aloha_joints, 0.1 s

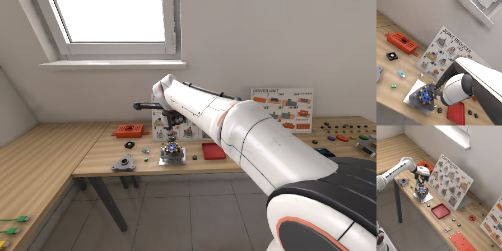R joints -26 -3 100 -36 59 19, 583 211 172, 0 1 -100, 100 0 0, 0, tips 21 51 176, 23 81 178, 9 64 89, -14 60 80, -31 59 72. Torso joints 280. Base. Camera 30 153 586, 83 -4 -56, -5 -100 0
[-0.451, -0.056, 1.751, -0.621, 1.026, 0.328, 0.00, 0.021, 0.051, 0.176, 0.023, 0.081, 0.178, 0.009, 0.064, 0.089, -0.014, 0.060, 0.080, -0.031, 0.059, 0.072, 0.280, 0.000, 0.000, 0.000]

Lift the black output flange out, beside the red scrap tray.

[-0.442, -0.063, 1.752, -0.614, 1.029, 0.313, 0.00, 0.023, 0.067, 0.172, 0.025, 0.067, 0.174, 0.009, 0.064, 0.089, -0.014, 0.060, 0.080, -0.030, 0.059, 0.073, 0.280, 0.000, 0.000, 0.000]
